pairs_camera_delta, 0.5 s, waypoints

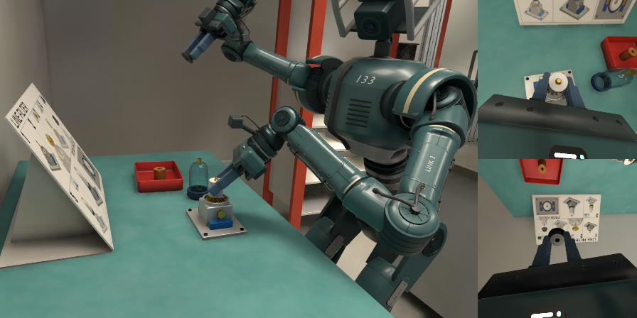R -121 -272 983, -63 77 -11, 57 36 -74, 26. L -52 60 844, -75 64 19, -2 -30 95, 30. Base. Camera 405, 6 -95 -30

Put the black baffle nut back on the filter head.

R: position x=+0 y=+0 z=+0 grip=-26 | L: position x=+0 y=+4 z=+1 rotation rx=+0.4 ry=+0.1 rz=-0.2 grip=-30 | base forward=+0 left=+0 turn_left=+0.0
